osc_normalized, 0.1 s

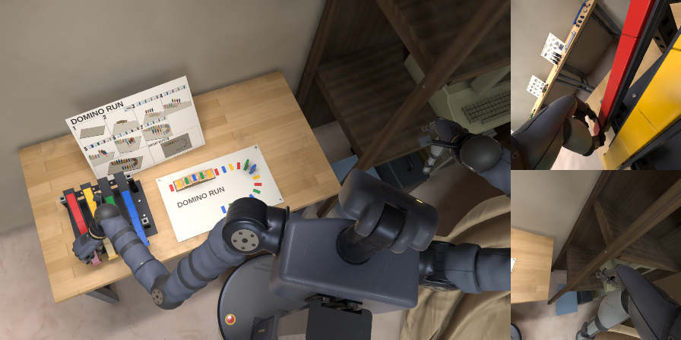R 350 -175 586, 0 0 -100, 100 0 0, 96, tips 15 -12 123, 21 106 124, 4 106 125, -13 107 122, -28 104 102. L 1 698 59, -24 -17 -96, 56 -83 0, 9, tips 15 -30 124, 16 -65 125, 6 -43 70, -10 -40 62, -21 -40 56. Base. Camera -185 245 1470, 39 -1 -92, 19 -98 9

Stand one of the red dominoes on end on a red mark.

[0.000, 0.000, 0.000, 0.000, 0.000, 0.000, -1.00, 0.000, 0.000, 0.000, 0.000, 0.000, 0.000, 0.000, 0.000, 0.000, 0.000, 0.000, 0.000, 0.000, 0.000, 0.000, -0.009, -0.031, 0.055, -0.017, -0.048, -0.070, 1.00, 0.000, 0.000, 0.000, 0.000, 0.000, 0.000, 0.000, 0.000, -0.011, 0.000, 0.000, -0.010, 0.000, 0.000, 0.000, 0.000, 0.000, 0.000]
